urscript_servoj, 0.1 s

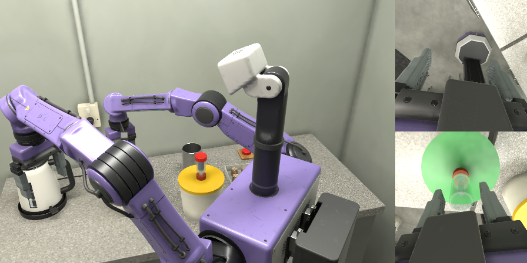R joints 125 -11 6 46 30 -94 65, 644 -116 232, -1 0 -100, -42 -91 0, 60. L joints 160 13 13 74 18 -108 43, 525 263 417, 0 0 -100, 0 -100 0, 94. Torso joints 798. Base. Camera -204 652 977, 48 -72 -50, -83 -55 -2
servoj([2.1806, -0.1954, 0.1005, 0.8070, 0.5206, -1.6351, 1.1309]) # right
rq_move(94) # right
servoj([2.8000, 0.2279, 0.2288, 1.2903, 0.3192, -1.8922, 0.7571]) # left
rq_move(0) # left
set_torso([0.798])
set_base([0.000, 0.000, 0.0000])

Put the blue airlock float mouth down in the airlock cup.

servoj([2.2102, -0.1824, 0.1138, 0.7592, 0.5510, -1.7371, 1.1832]) # right
servoj([2.8015, 0.2283, 0.2287, 1.2922, 0.3187, -1.8915, 0.7570]) # left
set_base([0.000, 0.000, 0.0005])
